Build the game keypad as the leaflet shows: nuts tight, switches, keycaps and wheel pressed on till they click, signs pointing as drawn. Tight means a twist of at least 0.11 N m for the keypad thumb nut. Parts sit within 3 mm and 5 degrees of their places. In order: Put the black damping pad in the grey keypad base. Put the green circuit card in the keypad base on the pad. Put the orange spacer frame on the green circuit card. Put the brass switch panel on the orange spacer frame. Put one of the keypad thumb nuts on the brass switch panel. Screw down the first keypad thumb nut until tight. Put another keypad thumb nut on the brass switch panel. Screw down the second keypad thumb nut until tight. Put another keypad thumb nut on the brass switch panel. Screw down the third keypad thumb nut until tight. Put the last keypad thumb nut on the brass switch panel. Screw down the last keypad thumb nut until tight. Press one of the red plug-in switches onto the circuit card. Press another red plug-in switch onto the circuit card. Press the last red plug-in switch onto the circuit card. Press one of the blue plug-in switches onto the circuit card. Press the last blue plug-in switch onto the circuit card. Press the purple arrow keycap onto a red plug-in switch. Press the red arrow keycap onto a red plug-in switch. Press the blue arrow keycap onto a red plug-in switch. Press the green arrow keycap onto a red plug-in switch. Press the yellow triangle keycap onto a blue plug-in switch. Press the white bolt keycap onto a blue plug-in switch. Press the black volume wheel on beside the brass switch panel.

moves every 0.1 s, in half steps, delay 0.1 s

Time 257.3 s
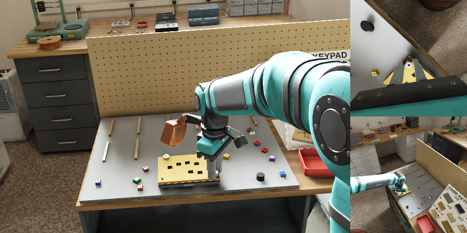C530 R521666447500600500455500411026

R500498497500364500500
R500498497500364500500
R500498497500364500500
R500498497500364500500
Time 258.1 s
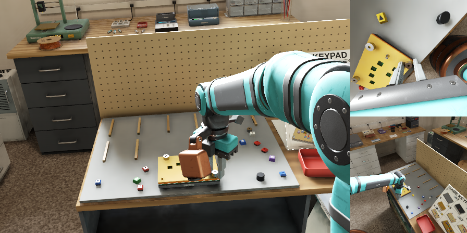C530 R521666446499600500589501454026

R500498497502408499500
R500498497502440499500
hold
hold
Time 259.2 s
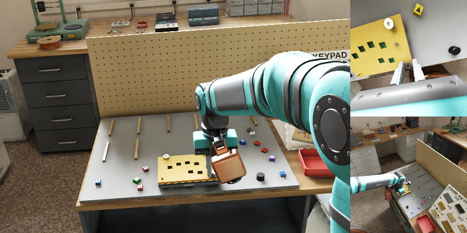C530 R522666446500600500600500503022

R502498499500500500496
hold
R502498499500500500496
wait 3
R502498499500510500500
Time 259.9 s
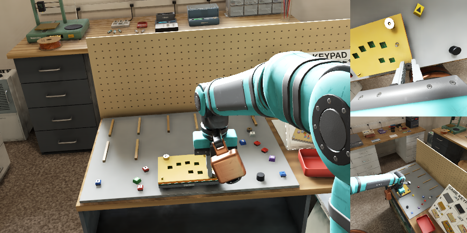C530 R521666446500600500600500503017

R502498499500530500500
R500498500500560500500
R500498500500592500500
R500498500500616500500
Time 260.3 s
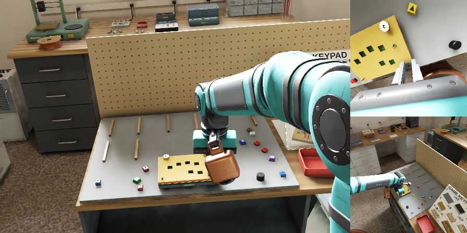C530 R521666446500600500598500479017

R502498499500630500500
R500498500500636500500
R500498500500638500500
R500498500501638502500
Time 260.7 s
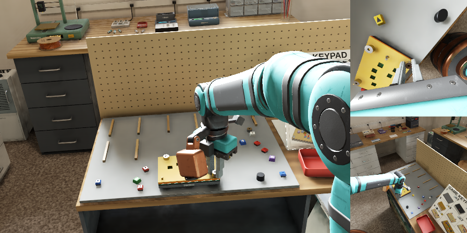C530 R521666446500600500562499421017

R500498500501638502500
R498498501501638502500
R497498500501638502500
R497498500501638502500
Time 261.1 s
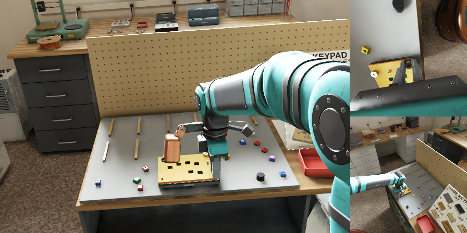C530 R521666446500600499493499400017

R497498500502638499500
R498498501502638499500
R500498500500636500496
R500498500500636500500
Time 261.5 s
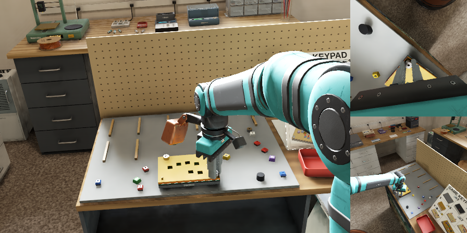C530 R521666447500600499428499430016

R500496500500636500500
R499496498502638499500
R499496498502638499500
R499496498502638499500
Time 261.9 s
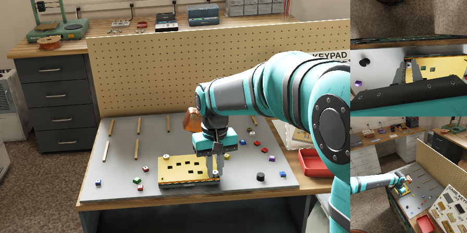C530 R521666447499600499401499487016

R500496497500636500500
R500496497500636500500
R499496498500636500500
R499498498500638500500
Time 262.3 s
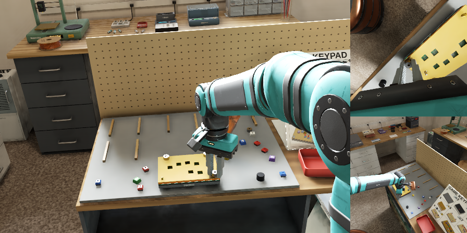C530 R522666446499600500423499564016

R499498498500638500500
R499498498500638500500
R499498498498636501500
R500498500498636501500
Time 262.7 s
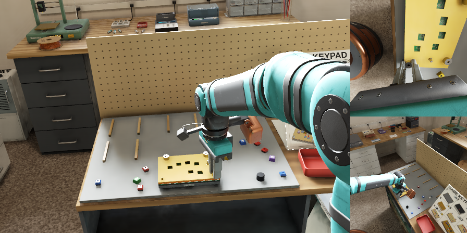C530 R522666446500600501485499599016

R500496500498636501500
R500496500498638501500
R500496500498638501500
R500496500500626500500
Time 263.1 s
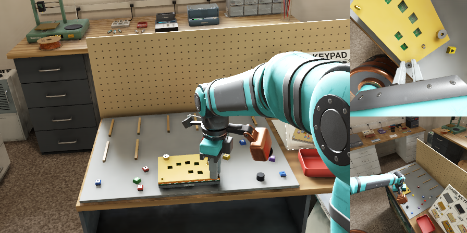C530 R522666446500600500555500584016

R500496500500606500500
R500496500500576500500
R500496500500546500500
hold
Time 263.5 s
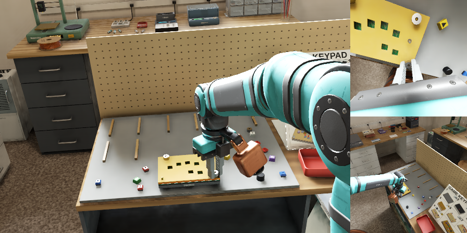C530 R522666446500600500586500551016

hold
hold
hold
hold
R501496502500500500514
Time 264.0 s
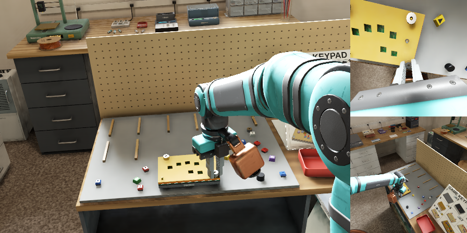C530 R521666446500600500589500545016

R501496502500500500510
hold
hold
R499498498500488500500
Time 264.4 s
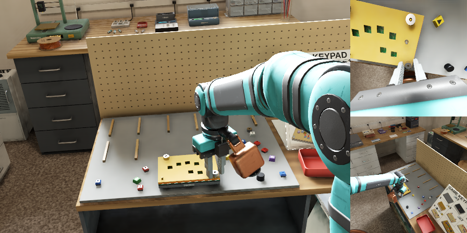C530 R522666446500600500589500545026

R499498498500468500500
R499498498500438500500
R499498498500408500500
R499498498500384500500
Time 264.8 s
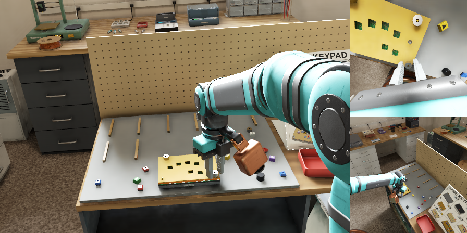C530 R522666446500600500575500566026

R499498498500370500500
R500498497501366502500
R500498497503364500500
R500498497503364500500
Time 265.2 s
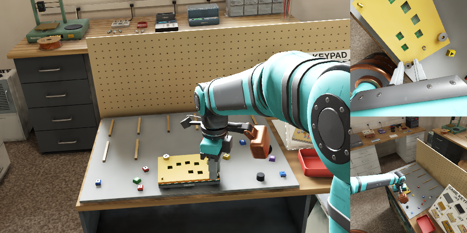C530 R522666446499600500516500599026

R500498497502362499500
R500498497502362499500
R500496497500362500500
R500496497501364502500
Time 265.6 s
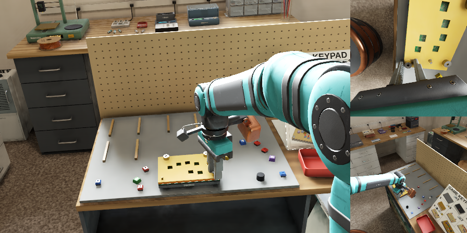C530 R522666446500600500446500584026

R499496498501364502500
R500496500501364502500
R500496500503364500500
R502496499502362499500
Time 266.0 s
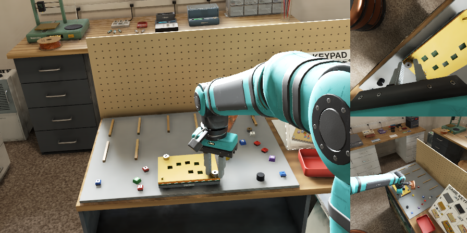C530 R522666447499600500404500527026

R500496497502362499500
R500498497500362500500
R499498498500364500500
R499498498501364502500
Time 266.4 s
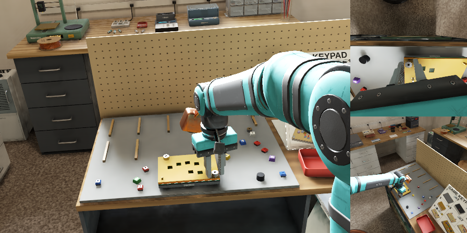C530 R521666447500600500411500455026

R500498500501364502500
R502498499500364500500
R502498499500362500500
R500498500500362500500
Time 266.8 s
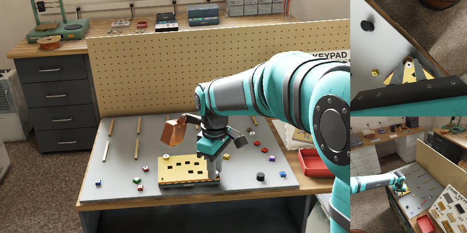C530 R521666447500600500463500407026

R499498498500362500500
R500498497500364500500
R500498497500364500500
R500498497500364500500
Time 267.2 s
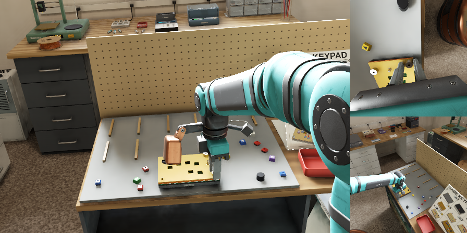C530 R521666446500600500535501406026

R500498497500362500500
R499498498500362500500
R499498498499362498500
R499498498500374497496
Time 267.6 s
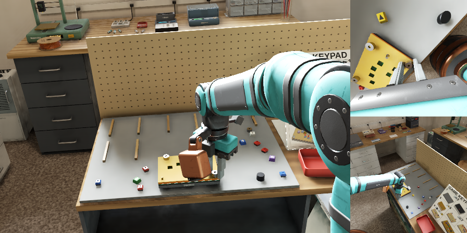C530 R521666446499600500584501446026

R499498498502394499500
R500498497500424500500
R502498499500456500500
R502498499
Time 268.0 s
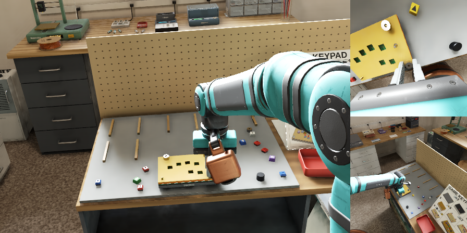C530 R521666446499600500600501500022

hold
hold
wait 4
R499496498500500500496
hold
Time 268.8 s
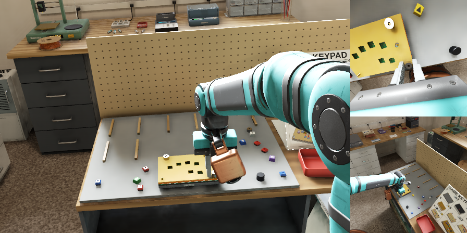C530 R521666446500600500600500503022

hold
R500498497500500500496
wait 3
R500498497500500500506
R500498497500510500500
R500498497500530500500
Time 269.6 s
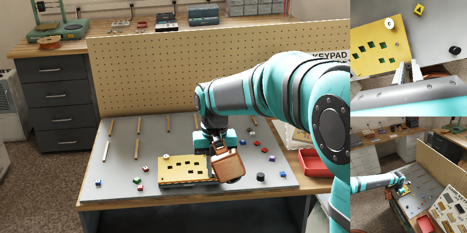C530 R521666446500600500600500503017

R502498499500560500500
R500498497500592500500
R500498497500616500500
R499496498500630500500
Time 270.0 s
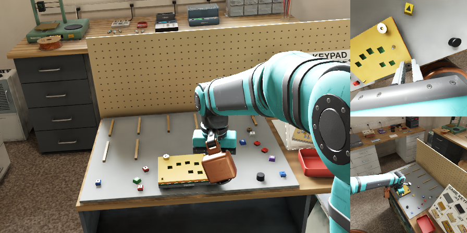C530 R521666446500600500596500471017

R499496498500634500500
R499496498500636500500
R499496498501636502500
R499498498501636502500
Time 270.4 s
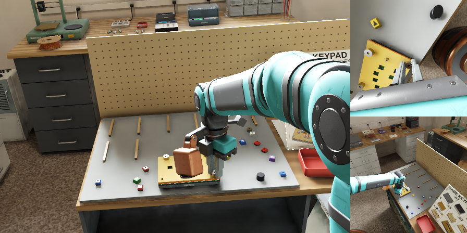C530 R521666446501600500554499416017

R499498498501636502500
R497498500501638502500
R497498500501638502500
R497498500501638502500
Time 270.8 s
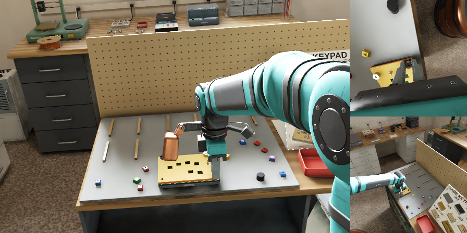C530 R521666446500600499493499400017

R497498500501636502500
R498498501500636500500
R500498500500636500500
R502498499500638500500
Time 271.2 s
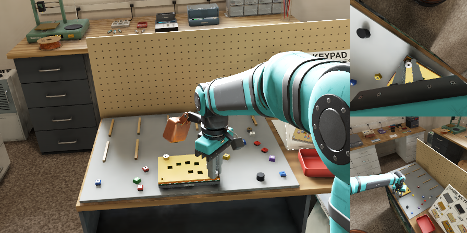C530 R521666447499600500428499430016

R502498499500638500500
R500498497500638500506
R500498497499636498500
R500496497499636498500
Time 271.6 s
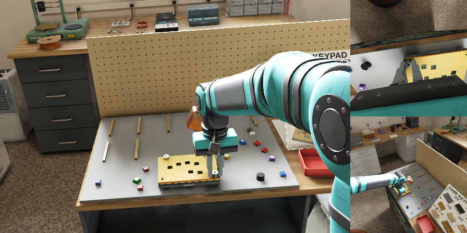C530 R522666447499600500400499505016

R500496497499636498500
R499496498499638498500
R499496498499638498500
R499496498500638500500
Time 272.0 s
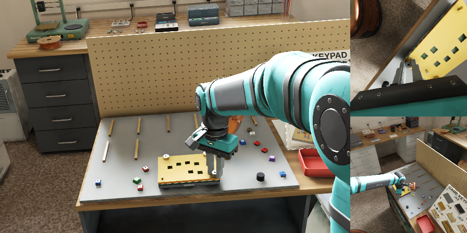C530 R522666447499600500429499571016

R500496500500636500500
R498496501500636500500
R498496501500636500500
R498496501500638500500
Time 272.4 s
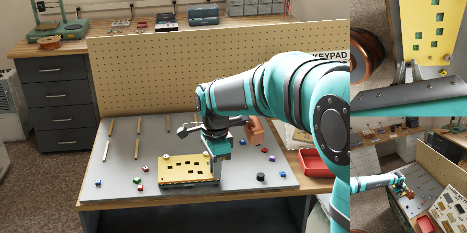C530 R522666446500600500494500600016

R498496501500638500500
R498496501500638500500
R498496501500626500500
R498496501500606500500
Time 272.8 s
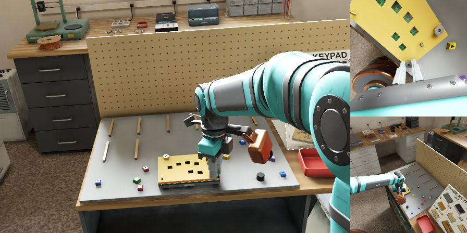C530 R522666446500600500555500583016

R498496501501576502500
R498496501501546502500
hold
hold
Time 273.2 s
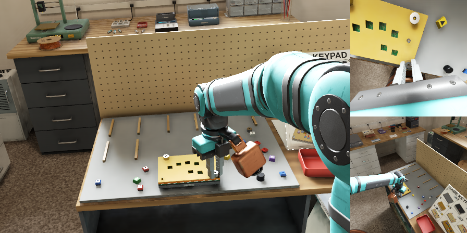C530 R522666446500600500588500548016

R500496503
hold
hold
R500496503501498502514
R500496503501498502510
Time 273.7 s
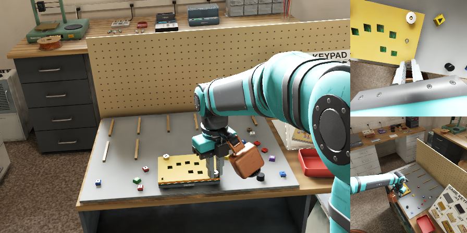C530 R522666446500600500589500545016

R498496501
hold
R500498497500488500500
R499498498500470500500
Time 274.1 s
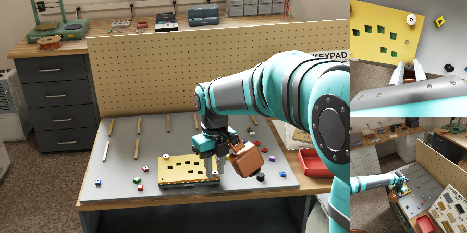C530 R521666446499600500589500545026

R502498499500440500500
R502498499502408499500
R502498499502384499500
R500498497502370499500
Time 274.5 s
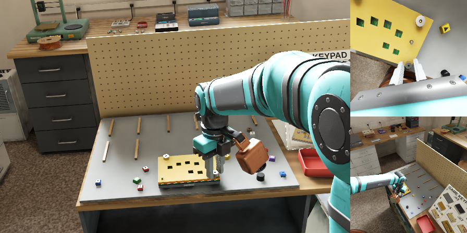C530 R522666446500600500570500571026

R499498498500366500500
R499496498500364500500
R499496498500364500500
R500496497501364502500
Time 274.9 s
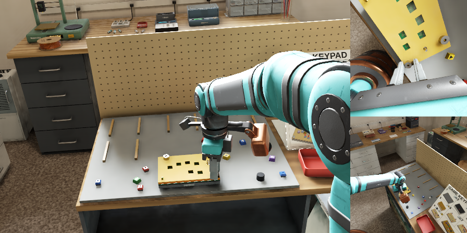C530 R522666446500600500516500599026

R500498497503362500500
R500498497503362500500
R500498497503362500500
R500498497500364500500
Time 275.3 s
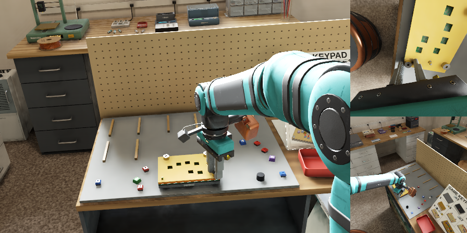C530 R522666447500600500438500579026

R499498498500364500500
R499498498500364500500
R499498498501362502500
R500498497501362502500
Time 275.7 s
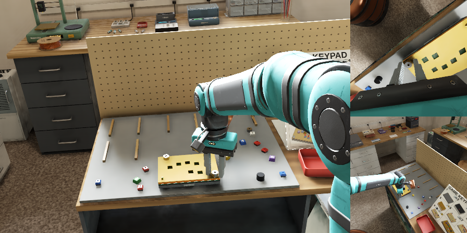C530 R521666447500600500402500518026

R500498497501364502500
R500498497501364502500
R499498498500364500500
R500498500500362500500
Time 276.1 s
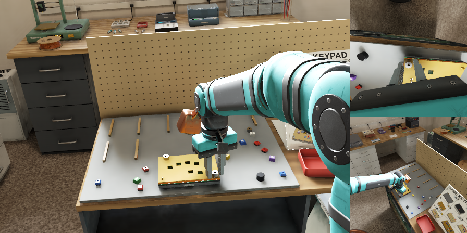C530 R521666447500600500415500447026

R500498500500362500500
R502496499500362500500
R500496497501364502500
R500496497500364500500
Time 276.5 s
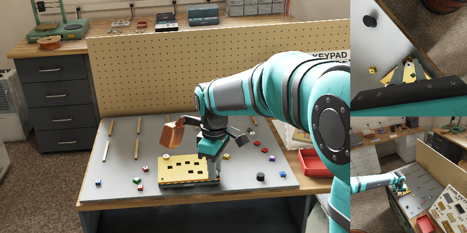C530 R521666447500600500472500404026

R500498497500364500500
R499498498500364500500
R499498498500362500500
R500498500500362500500
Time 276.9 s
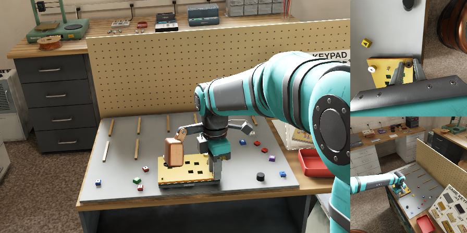C530 R521666446500600500543500410026

R502498499500362500500
R502498499500364500500
R502498499500374500496
R500498497502394499500
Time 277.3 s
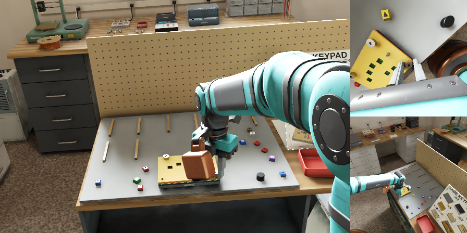C530 R521666446499600500589501454026

R500498497502424499500
R500498497502456499500
hold
hold
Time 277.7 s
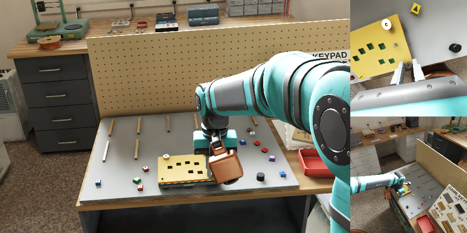C530 R521666446500600500600500502022

R499496498500498500500
hold
hold
hold
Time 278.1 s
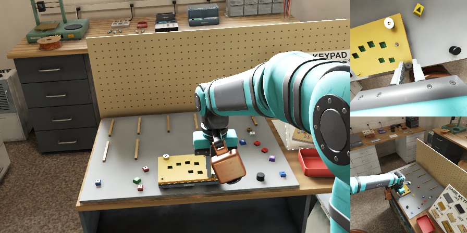C530 R521666446500600500600500503022

hold
R502498499500500500496
hold
R500498497500500500496
hold
